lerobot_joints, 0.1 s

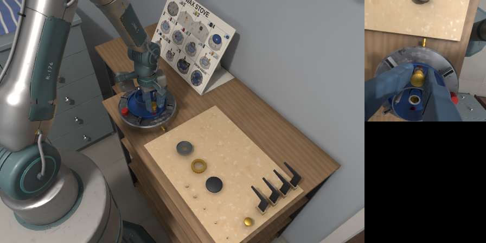R joints -16 36 121 1 23 -56, 465 126 100, 0 0 -100, -95 32 1, 24. Torso joints 247. Camera 70 -460 893, 43 45 -78, 72 -69 -1
{"j1.pos": -16.0, "j2.pos": 35.7, "j3.pos": 121.4, "j4.pos": 0.9, "j5.pos": 22.9, "j6.pos": -56.5, "grip.pos": 26, "t1.pos": 246.9}

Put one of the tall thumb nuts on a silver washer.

{"j1.pos": -16.1, "j2.pos": 36.2, "j3.pos": 121.3, "j4.pos": 0.8, "j5.pos": 22.6, "j6.pos": -51.2, "grip.pos": 20, "t1.pos": 246.7}
